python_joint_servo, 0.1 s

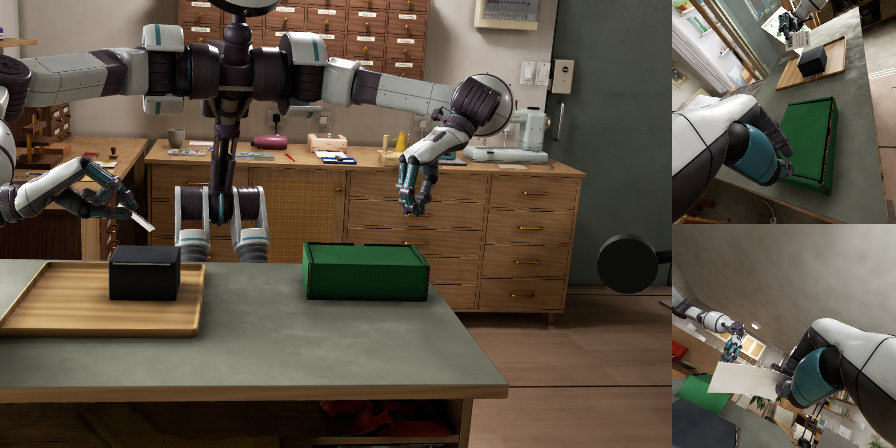R joints 115 48 -115 55 29 82 65, 841 -300 1043, 13 88 -46, 7 45 89, 0, tips 22 52 152, 25 67 154, 9 55 79. L joints 104 60 -71 94 108 -62 -36, 763 275 1025, 3 -8 -100, -43 90 -9, 5, tips 21 -45 154, 30 -70 155, 6 -70 154. Torso joints 435. Base. Camera 2190 -319 1361, -93 28 -24, 27 96 6
right.servo_j([2.008, 0.842, -2.014, 0.966, 0.510, 1.434, 1.130])
right.gripper.move(0.000)
right.move_thumb(0.022, 0.052, 0.152)
right.move_index(0.025, 0.067, 0.154)
right.move_middle(0.009, 0.055, 0.079)
left.servo_j([1.813, 1.050, -1.246, 1.639, 1.878, -1.083, -0.637])
left.gripper.move(0.005)
left.move_thumb(0.021, -0.045, 0.154)
left.move_index(0.030, -0.070, 0.155)
left.move_middle(0.006, -0.070, 0.154)
torso.move(0.435)
base.move(0.000, 0.000, 0.000)

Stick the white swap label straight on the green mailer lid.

right.servo_j([2.018, 0.846, -2.009, 0.970, 0.506, 1.432, 1.143])
right.move_thumb(0.023, 0.058, 0.149)
right.move_index(0.026, 0.059, 0.151)
left.servo_j([1.814, 1.050, -1.247, 1.639, 1.877, -1.084, -0.636])
left.move_index(0.030, -0.070, 0.154)
left.move_middle(0.006, -0.071, 0.154)
